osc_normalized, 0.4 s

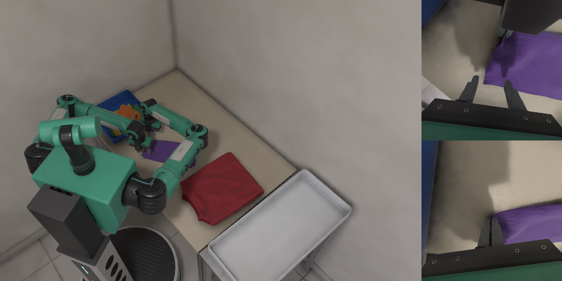R 561 44 22, -27 -4 -96, 15 -99 0, 2. L 458 36 42, 10 2 -99, 14 -99 0, 52. Base. Camera -449 -680 1543, 58 21 -79, 34 -94 0

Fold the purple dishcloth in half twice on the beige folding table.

[0.000, 0.000, 0.000, 0.000, 0.000, 0.000, 0.99, 0.005, 0.006, -0.039, 0.000, 0.000, 0.000, 0.05, 0.000, 0.000, 0.000]
